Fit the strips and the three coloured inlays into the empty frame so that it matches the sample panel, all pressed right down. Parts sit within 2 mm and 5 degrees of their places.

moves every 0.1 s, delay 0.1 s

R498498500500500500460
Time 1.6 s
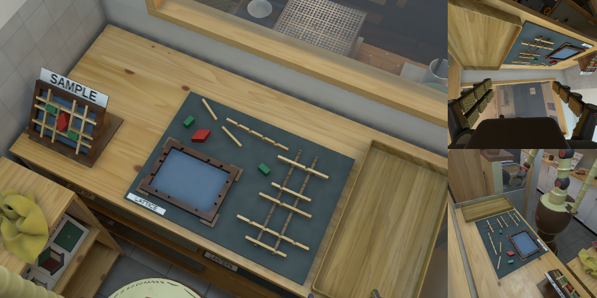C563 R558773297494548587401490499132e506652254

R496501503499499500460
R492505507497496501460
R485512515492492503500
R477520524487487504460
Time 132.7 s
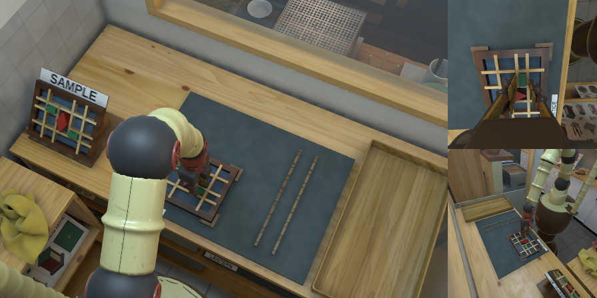C563 R471817384500600502454502411028e461656330

R500469497516500497540
R500473498517500497540
R500476499516500497540
R500479499514500497540e494491473
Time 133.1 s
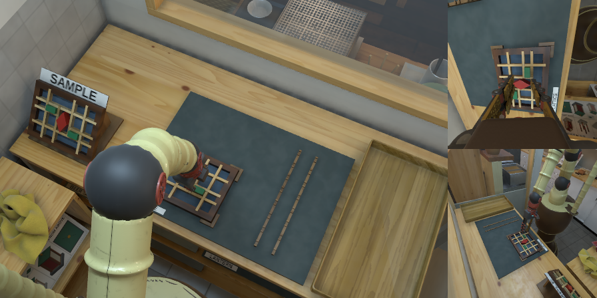C563 R471803384504597524454523414044e458647312

R500481498512500498538
R500482498511500498500
R500481496511500498500
R499478495511500498500
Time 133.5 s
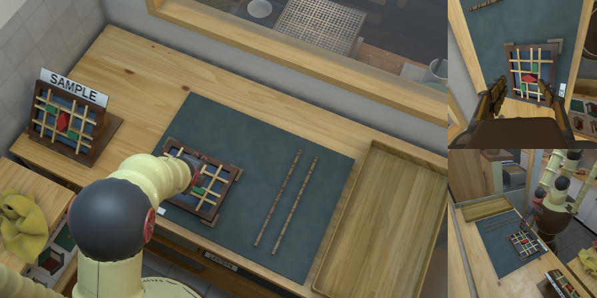C563 R471795384507590542455541420079e455645298

R499478495509500498500e491508458
R500482496505500499500e495501475
R500489497502500500500e498498489
R501493499e499497495
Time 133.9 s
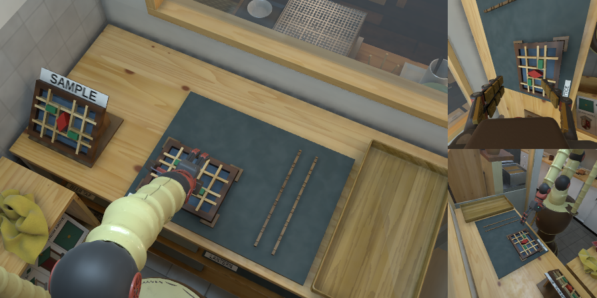C563 R470787382509584553456551426090e452648280

R500495498e500498498
R500496497e500499499
R500496497e500499500
Re500500502
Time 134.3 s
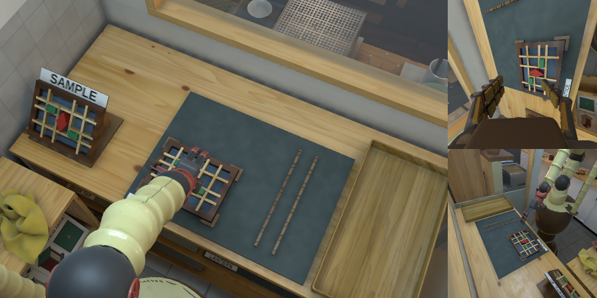C563 R470786382509584553456552427090e452647278

hold
hold
hold
hold
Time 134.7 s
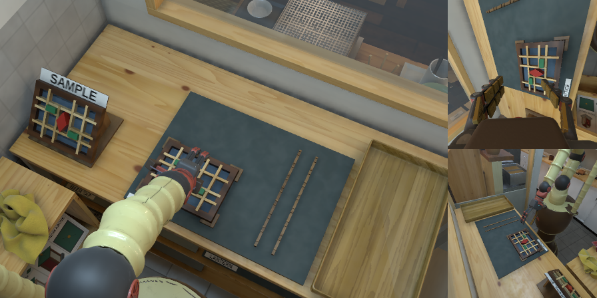C563 R470785382509584553456552426090e452647278

hold
hold
hold
hold
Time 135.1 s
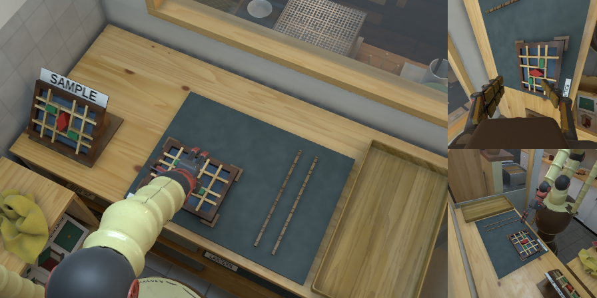C563 R470785381509584553456552426090e452647278

hold
hold
